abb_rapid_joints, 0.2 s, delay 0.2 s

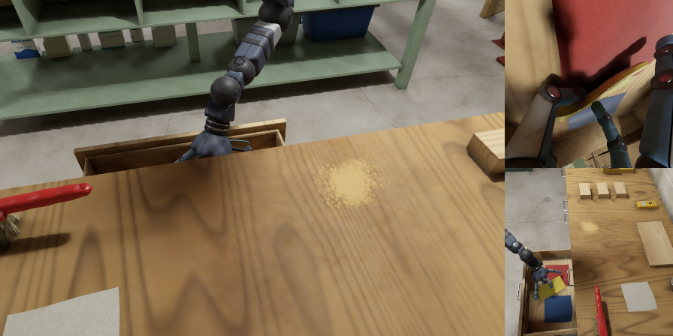R joints 65 -8 87 0 -47 0, 158 -337 638, 22 -48 -85, 36 -77 53, 17, tips 0 -17 146, 109 0 134, 0 16 145, -109 0 134. Torso joints 669. Base. Camera 755 -596 1355, -58 40 -71, 57 82 -1
MoveAbsJ [64.6,-8.3,87.4,0.3,-47.4,-0.1], vmax, fine, tool0;
g_MoveTo 17.2;
Set_thumb [0.0,-17.1,145.8];
Set_index [108.8,-0.2,133.9];
Set_middle [0.1,16.1,145.5];
Set_ring [-108.8,0.2,134.3];
Set_torso [668.8];
Set_base [0.0,0.0,0.0];

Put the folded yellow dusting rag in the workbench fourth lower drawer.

MoveAbsJ [64.6,-9.1,90.1,0.3,-50.9,-0.1], vmax, fine, tool0;
g_MoveTo 37.1;
Set_thumb [0.0,-28.2,146.8];
Set_index [114.3,-0.2,128.8];
Set_middle [-0.4,28.0,146.8];
Set_ring [-115.3,0.2,128.4];
Set_base [-0.1,-0.1,0.0];
